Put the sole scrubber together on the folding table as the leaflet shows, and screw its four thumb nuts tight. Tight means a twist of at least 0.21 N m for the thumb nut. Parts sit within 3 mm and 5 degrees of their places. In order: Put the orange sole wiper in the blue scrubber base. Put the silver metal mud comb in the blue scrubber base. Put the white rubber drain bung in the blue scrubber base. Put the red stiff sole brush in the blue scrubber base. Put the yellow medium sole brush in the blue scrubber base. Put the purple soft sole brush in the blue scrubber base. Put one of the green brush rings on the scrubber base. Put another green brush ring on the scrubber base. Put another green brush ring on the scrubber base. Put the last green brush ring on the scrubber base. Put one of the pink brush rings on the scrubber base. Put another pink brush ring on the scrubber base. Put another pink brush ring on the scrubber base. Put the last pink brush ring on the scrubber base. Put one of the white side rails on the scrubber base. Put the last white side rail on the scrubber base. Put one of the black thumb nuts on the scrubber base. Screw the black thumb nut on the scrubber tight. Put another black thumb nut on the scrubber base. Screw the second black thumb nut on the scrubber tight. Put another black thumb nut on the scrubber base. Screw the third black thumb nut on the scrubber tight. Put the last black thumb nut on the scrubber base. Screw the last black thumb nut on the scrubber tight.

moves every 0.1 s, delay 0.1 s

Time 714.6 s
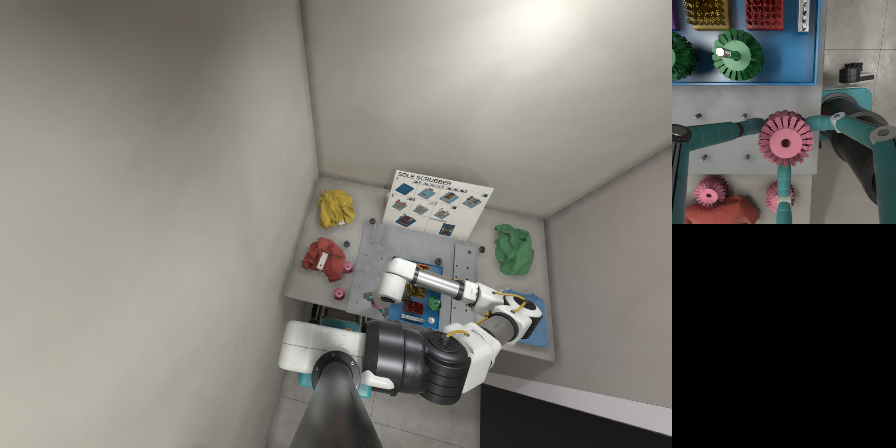C566 R543781288500600500432500427047t500472698i527516699m474515699e627701267

R527467514
R535476514
R538486512
R537493510
R532500507
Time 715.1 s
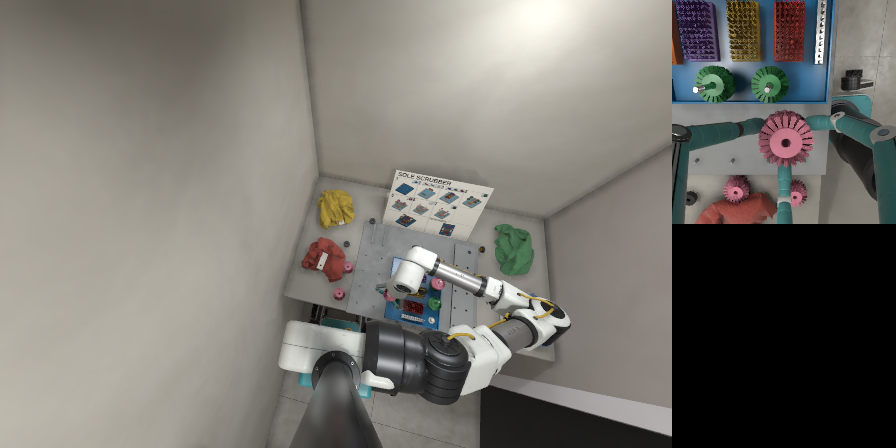C566 R557770294500600499432499427047t500472698i527515699m475516699e636686260

R527504505
R520506502
R515504501
R509502500
hold
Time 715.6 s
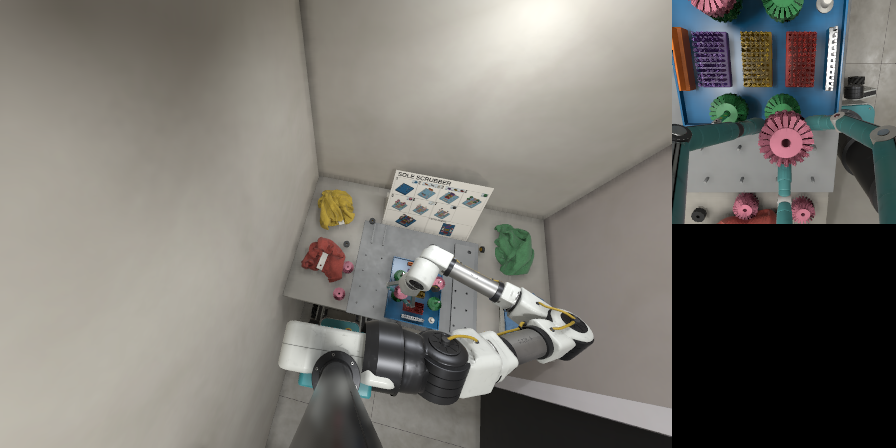C566 R565772296500600499432499427047t500472698i527516699m475516699e639680254

hold
Rt500523494i465480486
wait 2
R499500500499500500500
R499502500
R499503501498500501500
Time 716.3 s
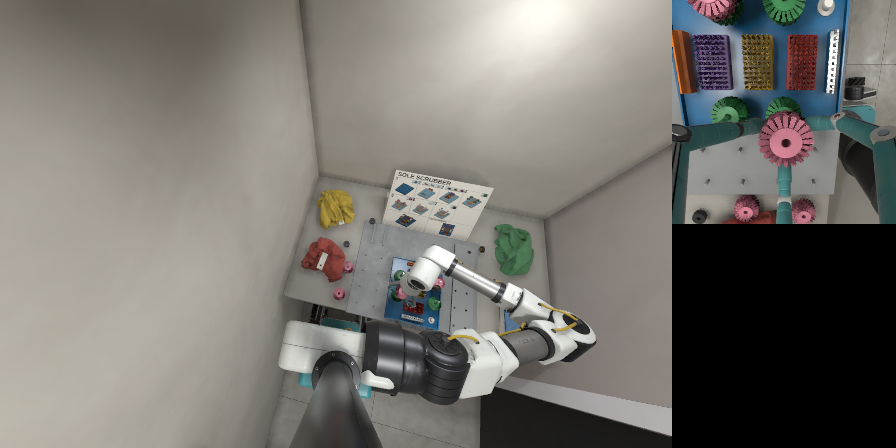C566 R566773296500600499432499427047t500472698i527516699m474516699e640680254

R499505500498500501500
R499506500
R498507499499500500500
R499506499
R499506498
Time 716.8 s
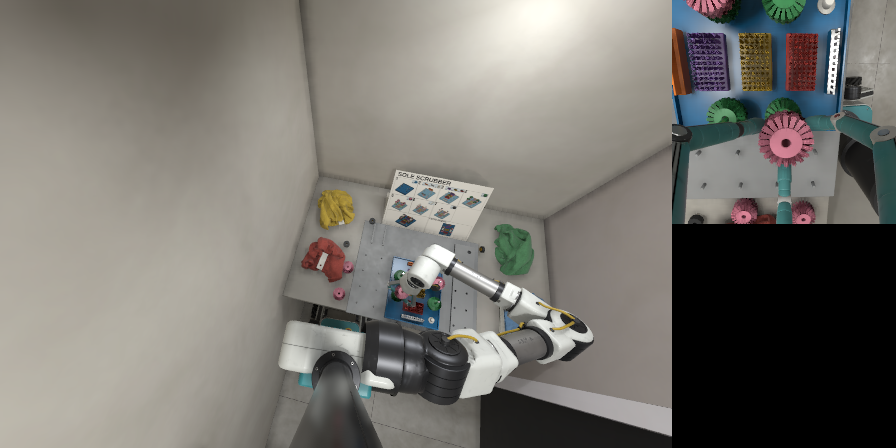C566 R566775296499600497432497427047t500472698i527516699m474516699e639681254

hold
hold
Ri464479485m534483488
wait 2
R499503499
R499507499
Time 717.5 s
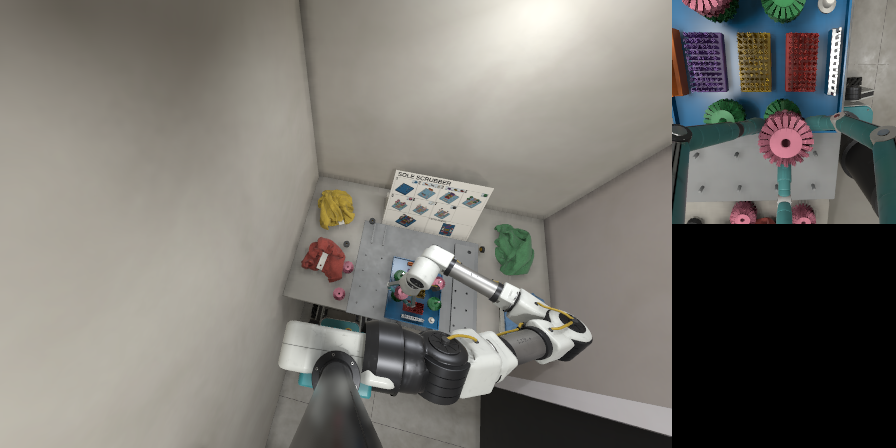C566 R566777296499600497432497427047t500472698i527516699m474515699e639682254

R499512499
R499515499
R498517499
R498517499
R498515499
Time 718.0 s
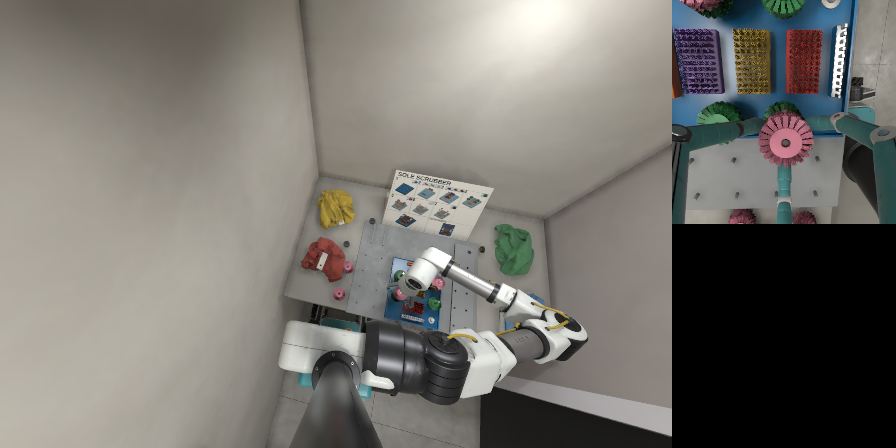C566 R566783296499600497432497427047t500472698i527516699m474515699e638684254

R499512499
R499509500e500499501
R498507500
hold
Rt501522494i464480485m534484487
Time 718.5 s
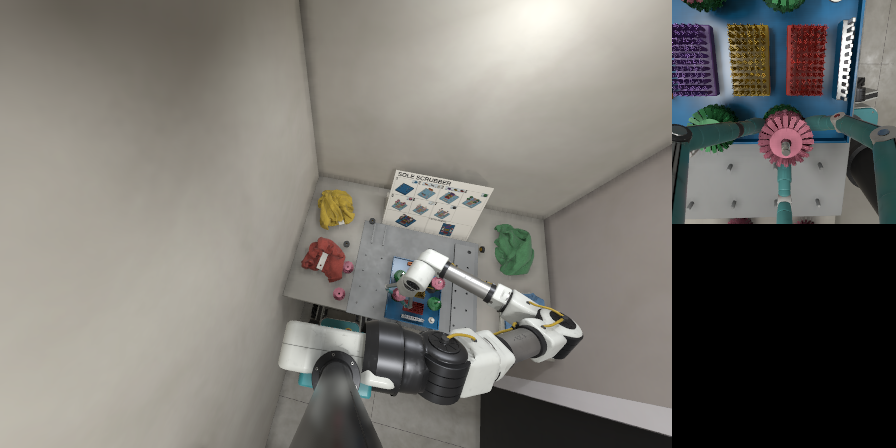C566 R566787296499600497432497427047t500472698i527516699m474515699e637686255

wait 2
Rt500511497i481489494m517492495
Rt500500501i500500501m500500501
Rt500499500i501500500m499500500
Rt500499500i501501500m499500500
Rt500498499i501501499m499501499
R499499499t500498500i501501500m498501500
Rt500492501i505503500m494503500
hold
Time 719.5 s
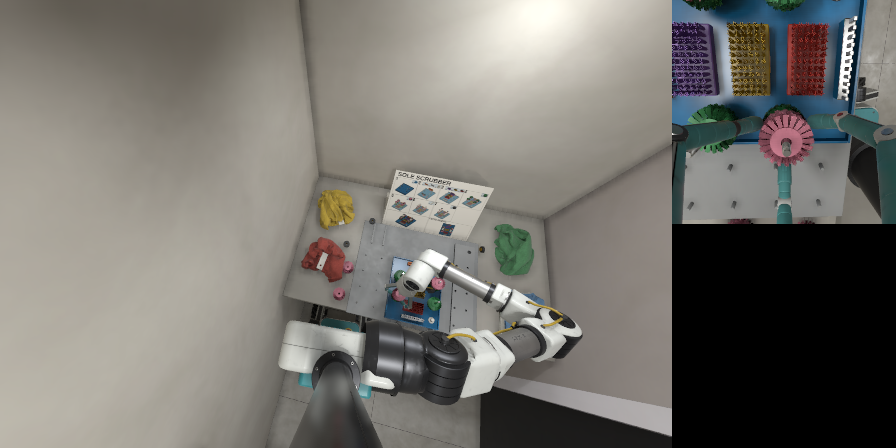C566 R566787296499600497432497427054t500468698i530518699m471517699e637686255

Rt500494501
hold
Rm499500501
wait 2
R499491500
R499481500
R499469500
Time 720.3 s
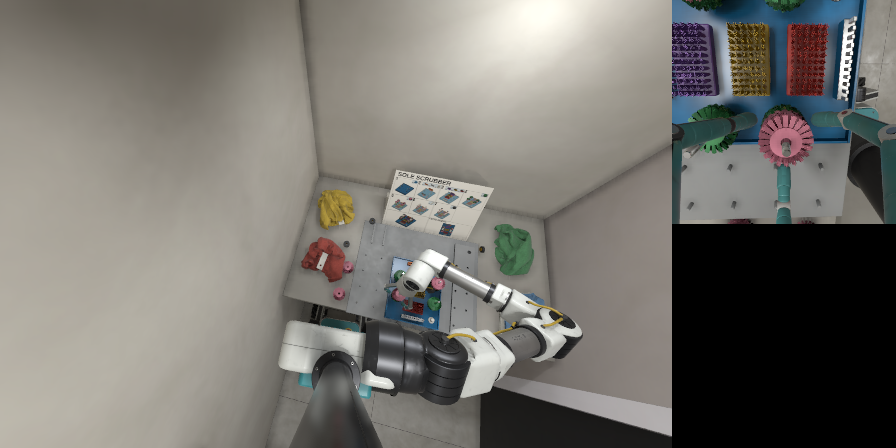C566 R566786296499600497432497427066t500461699i534520700m466520700e638685255

R495461500
R484460503501500500500
R469465505
R454477505502500499500
R444490504
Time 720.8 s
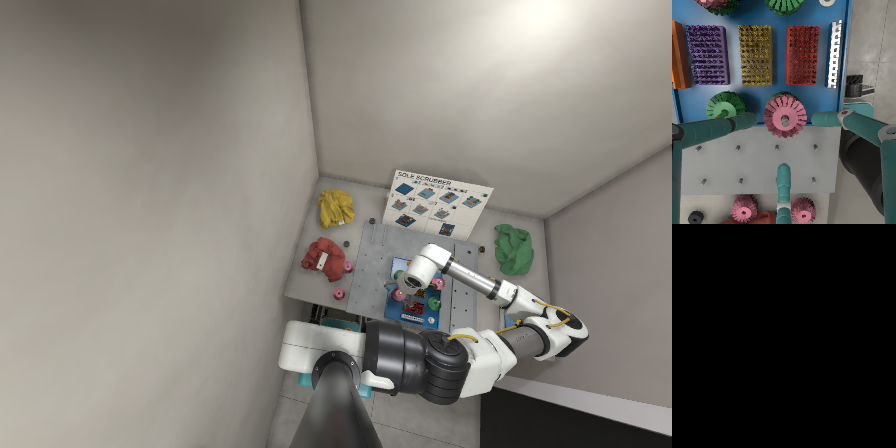C566 R561772298499600498432498427066t500461699i534520700m466520700e636685261

R439502502e466540546
R438510501
R439514500
R440515499
R441514498
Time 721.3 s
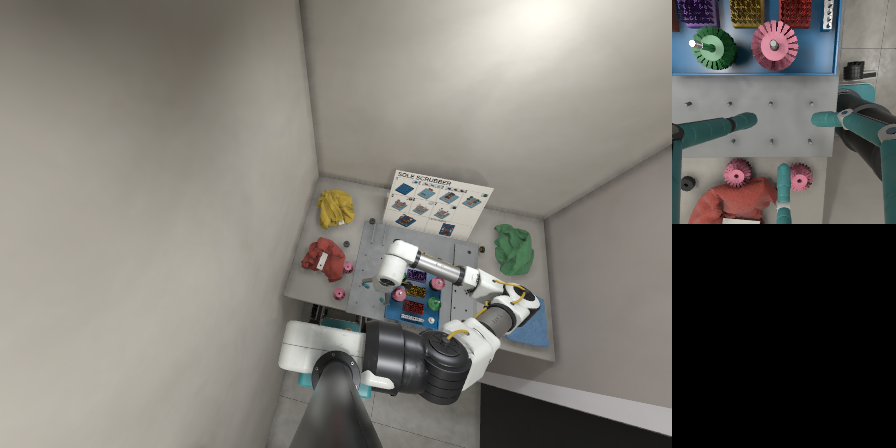C566 R537775298500600499432499427066t500461699i534520700m466520700e620703279

R442514499501500500500e454532529
R443513500
R445515500
R451519501
R459525501
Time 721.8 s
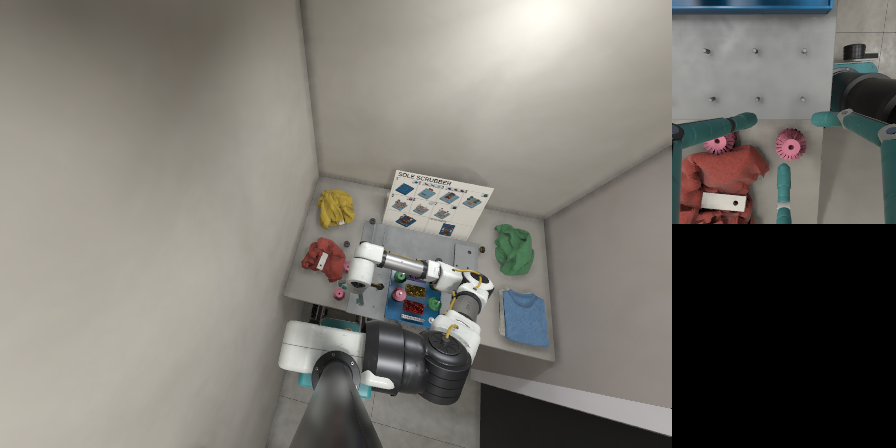C566 R515781299500600499432499427066t500461699i534520700m466520700e600716290

R469527501
R478527500
R485523500
R489518500
hold
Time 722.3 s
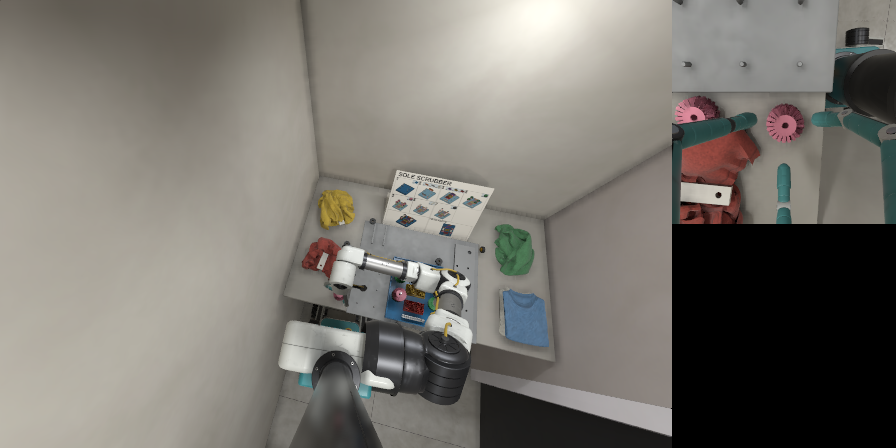C566 R505791299500600499432499427066t500461699i534520700m466520700e592721290

R496505500
hold
hold
hold
R499504499
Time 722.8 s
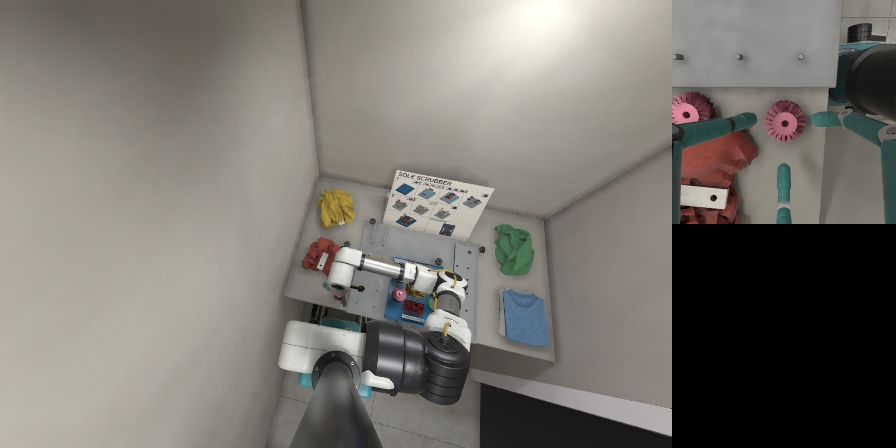C566 R504793299500600499432499427066t500461699i534520700m466520700e591722290

R499508499
R499515498
R499519498
R499523498
R500523498
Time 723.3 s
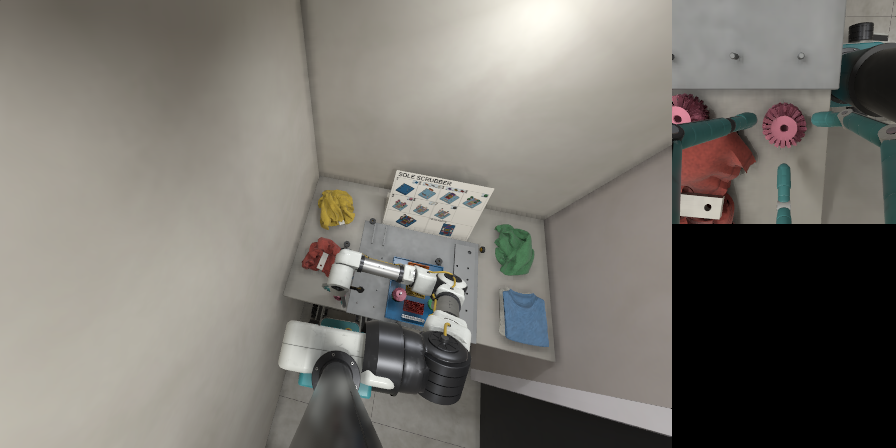C566 R504799299500600499432499427066t500461699i534520700m466520700e591723288

R500521499
R500518499
R499514499
R499510499
R499506499
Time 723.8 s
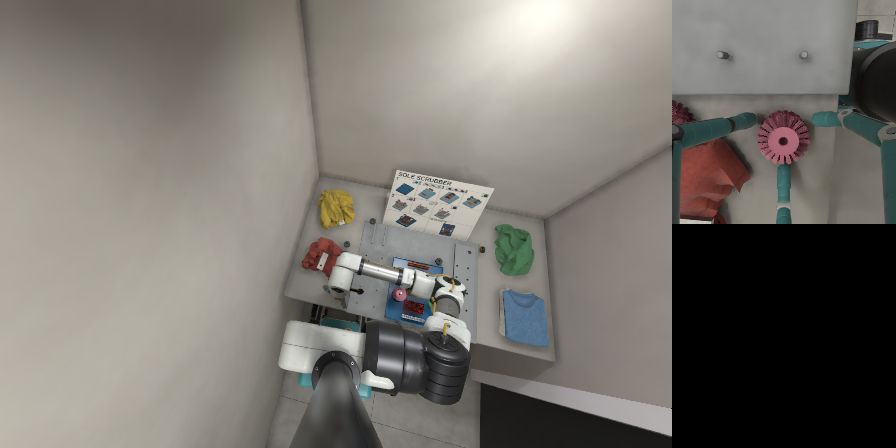C566 R504806299500600499432499427066t500461699i534520700m466520700e591725286

hold
hold
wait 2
Rt500506500i495497500m505497500
Rt500511500i490494500m510494500
Rt500512500i490494500m511494500
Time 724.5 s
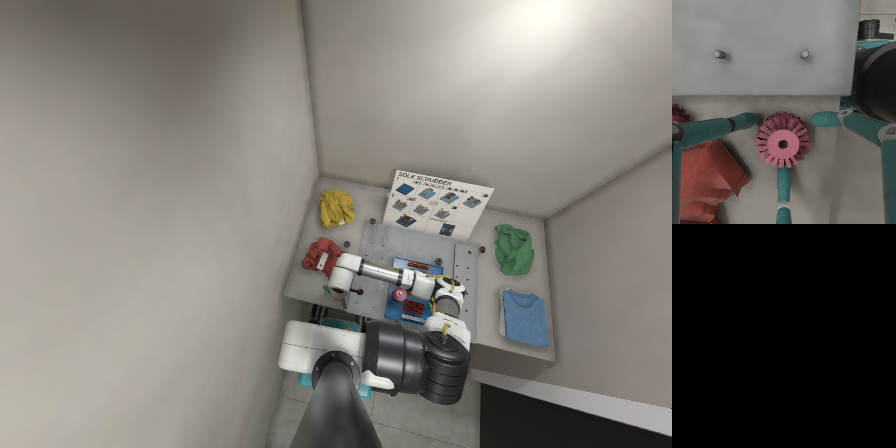C566 R504807299500600499432499427060t500464700i532519700m468518700e591725285

Rt500504499i495497499m506497499
Rt500513496i484491495m517490494
Rt500523492i471483489m530482488
Rt500527492i466481487m535479486
hold
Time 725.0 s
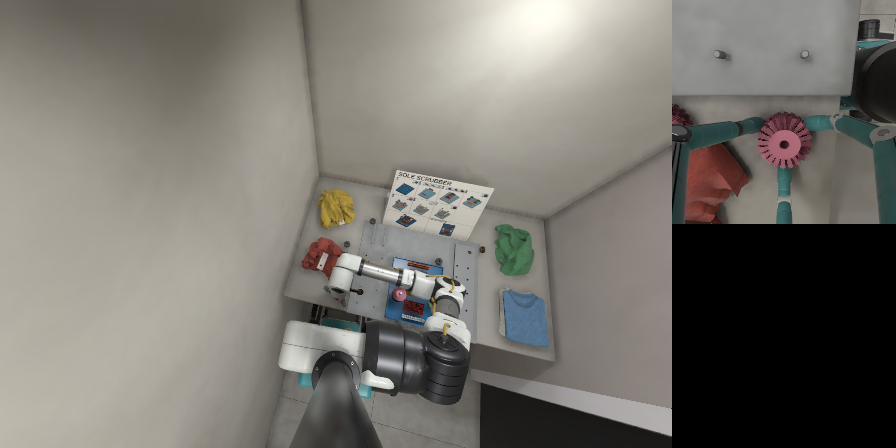C566 R504807299500600499432499427047t500471698i526515699m474516699e591725285

Rm534478486
hold
Ri466482487
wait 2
R499491499
R500482499e504493507
R501471500t500524493i466483488m534477486
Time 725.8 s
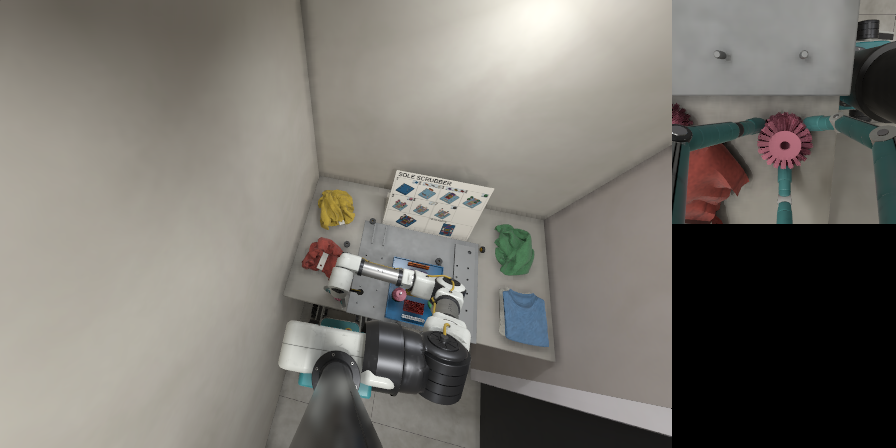C566 R504806299500600499432499427046t500472698i526515699m474516699e591725286

R504463499500499500500
R512458500500497500500
R521455502500494500500
R530456504500492500500
R535457506499490499500
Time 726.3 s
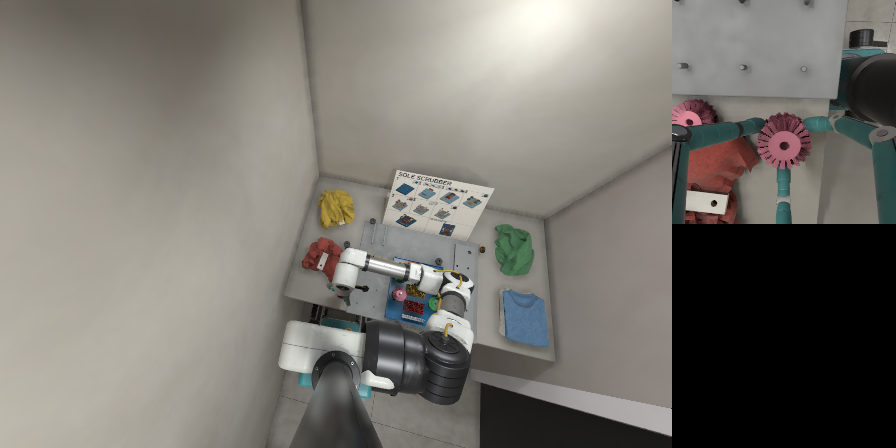C566 R510789300499600500435499424046t500472698i525515699m473515699e598718289

R538458506499490499500
R539457506500489499500
R540459505500489500500
R541462504500488500500
R544471502499487500500
